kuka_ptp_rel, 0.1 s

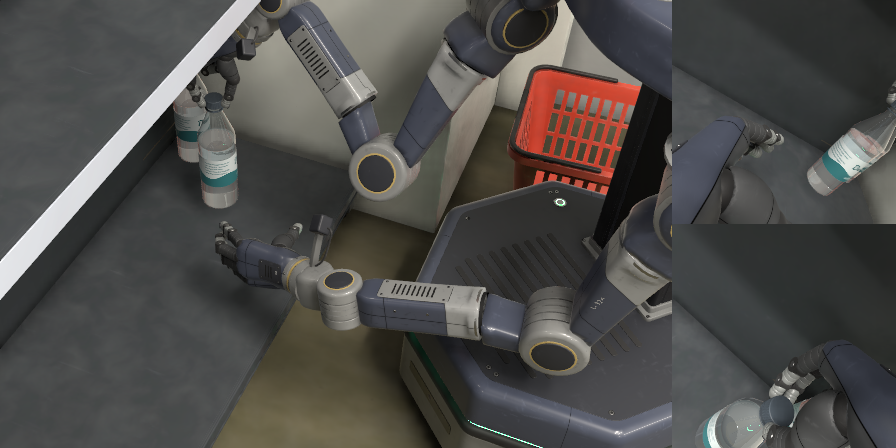R joints 9 36 44 103 -13 -93 -25, 433 -494 260, 1 0 -100, 82 -58 1, 22, tips 15 26 125, 24 62 126, 7 64 126, -10 43 56, -22 42 51. L joints -45 26 6 52 78 -29 -11, 426 -288 142, -31 -89 -34, -94 33 0, 96, tips 15 12 123, 21 -106 124, 4 -106 125, -13 -107 122, -28 -104 102. Torso joints 31. Camera 776 730 1224, -30 -64 -70, -92 39 4

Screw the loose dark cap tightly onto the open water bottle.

R: PTP_REL {A1 1.38, A2 0.06, A3 -0.47, A4 -0.51, A5 3.90, A6 -2.29, A7 -5.63}
R: GRIP(6.6)
